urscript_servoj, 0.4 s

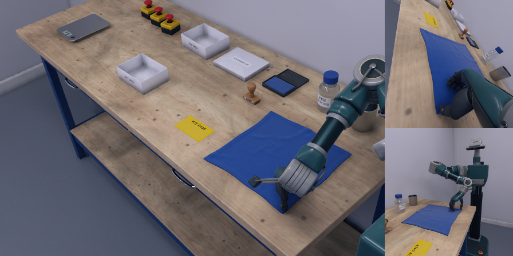R joints 102 28 -117 126 -119 95 -39, 446 -73 917, 1 1 -100, 77 -64 0, 50, tips 15 14 124, 21 79 125, 4 79 125, -12 80 122, -27 82 109. Torso joints 686. Camera -110 589 1937, 62 -43 -65, -63 -77 -10
servoj([1.7758, 0.4921, -2.0441, 2.1994, -2.0848, 1.6517, -0.6867])
rq_move(122)
set_thumb([0.015, 0.014, 0.124])
set_index([0.021, 0.079, 0.125])
set_middle([0.004, 0.079, 0.125])
set_ring([-0.012, 0.080, 0.122])
set_little([-0.027, 0.082, 0.109])
set_torso([0.686])

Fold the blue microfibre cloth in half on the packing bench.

servoj([1.7655, 0.4899, -2.0521, 2.1916, -2.0975, 1.6446, -0.6856])
rq_move(128)
set_thumb([0.015, 0.017, 0.124])
set_index([0.021, 0.077, 0.125])
set_middle([0.004, 0.077, 0.125])
set_ring([-0.012, 0.078, 0.122])
set_little([-0.027, 0.079, 0.109])
